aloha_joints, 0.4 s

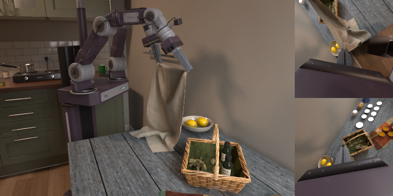R joints 5 32 59 4 53 -1, 647 -219 1180, 60 1 -80, -7 -100 -7, 3. L joints -29 11 82 -4 67 -66, 443 -11 1182, 33 -12 -94, -94 9 -34, 2. Torso joints 666. Camera 819 -1084 1297, -37 89 -27, 92 38 -1
[-0.515, 0.192, 1.430, -0.064, 1.170, -1.156, 0.02, 0.079, 0.554, 1.023, 0.075, 0.926, -0.012, 0.02, 0.666]

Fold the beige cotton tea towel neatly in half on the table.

[-0.439, 0.184, 1.109, -0.050, 1.365, -1.249, 0.00, 0.034, 0.512, 0.869, 0.057, 0.906, 0.047, 0.04, 0.666]
